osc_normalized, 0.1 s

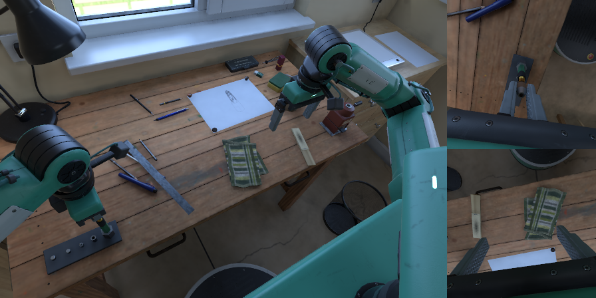R 441 -238 229, 0 0 -100, 0 100 0, 110. L 435 278 159, 0 0 -100, -99 -10 0, 16. Base. Camera 158 205 699, 46 -39 -80, -48 -87 14

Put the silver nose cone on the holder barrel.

[0.000, 0.000, 0.000, 0.000, 0.000, 0.000, -1.00, 0.000, -0.005, -0.011, 0.000, 0.000, 0.000, 0.82, 0.000, 0.000, 0.000]
